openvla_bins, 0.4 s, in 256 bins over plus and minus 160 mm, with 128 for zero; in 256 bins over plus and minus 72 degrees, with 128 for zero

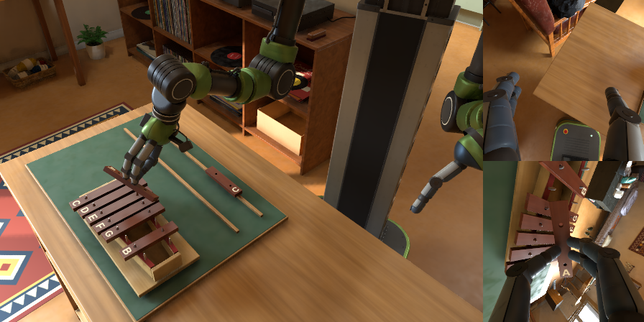R -234 32 894, -49 87 7, -20 -3 -98, 9, tips 0 -12 144, 12 13 147, -12 14 146. L 374 97 683, -24 96 11, -91 -27 32, 126, tips 0 75 145, 12 -74 147, -12 -74 147. Base. Camera 752, 0 -76 -65

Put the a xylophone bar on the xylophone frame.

135 157 106 167 88 97 0 128 128 128 128 128 128 128 128 128 128 128 128 128 128 128 255 128 128 128 128 128 128 128 128 128 128 128 128
